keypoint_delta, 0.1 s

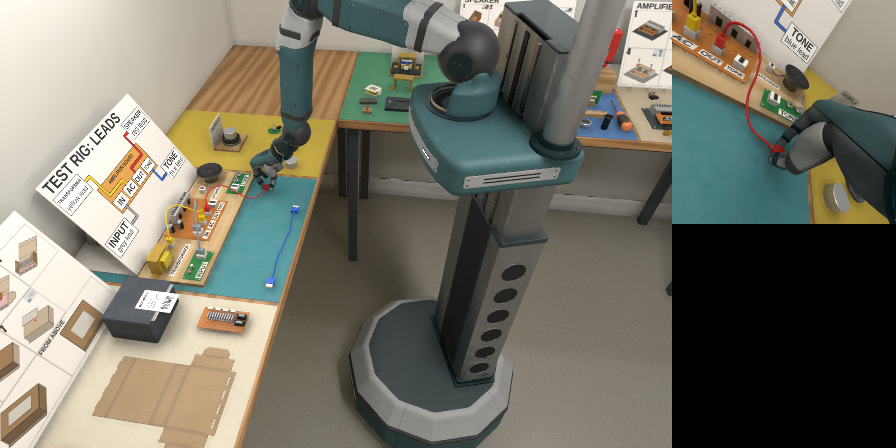R -224 892 1102, -1 100 -2, -88 0 48, 4, tips 15 32 124, 16 59 126, 7 44 72. Base. Camera 1711, -1 69 72, 100 2 0

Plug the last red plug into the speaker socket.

R497502494502500514509500508t500502499i500498499m500500500
